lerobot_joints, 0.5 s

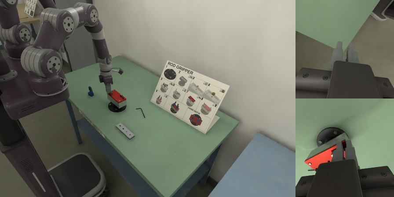R joints -25 47 33 86 1 14 -136, 402 -25 906, 0 0 -100, 33 94 0, 9. L joints 32 1 43 109 1 27 -102, 310 340 1080, 0 -1 -100, -93 -36 1, 13. Torso joints 858. Base. Camera -69 -892 1602, 54 57 -62, 74 -67 3
{"right_j1.pos": -25.4, "right_j2.pos": 47.1, "right_j3.pos": 32.6, "right_j4.pos": 86.3, "right_j5.pos": 0.9, "right_j6.pos": 13.9, "right_j7.pos": -136.4, "right_grip.pos": 9, "left_j1.pos": 31.6, "left_j2.pos": 1.1, "left_j3.pos": 43.1, "left_j4.pos": 109.0, "left_j5.pos": 1.0, "left_j6.pos": 27.1, "left_j7.pos": -101.6, "left_grip.pos": 14, "t1.pos": 858.4, "forward.pos": 0.0, "left.pos": 0.0, "turn_left.pos": 0.0}

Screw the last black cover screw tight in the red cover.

{"right_j1.pos": -26.0, "right_j2.pos": 48.2, "right_j3.pos": 31.8, "right_j4.pos": 84.1, "right_j5.pos": -1.0, "right_j6.pos": 16.2, "right_j7.pos": -66.6, "right_grip.pos": 0, "left_j1.pos": 31.6, "left_j2.pos": 1.2, "left_j3.pos": 43.1, "left_j4.pos": 109.0, "left_j5.pos": 1.0, "left_j6.pos": 27.1, "left_j7.pos": -101.6, "left_grip.pos": 14, "t1.pos": 858.5, "forward.pos": 0.0, "left.pos": 0.0, "turn_left.pos": 0.0}
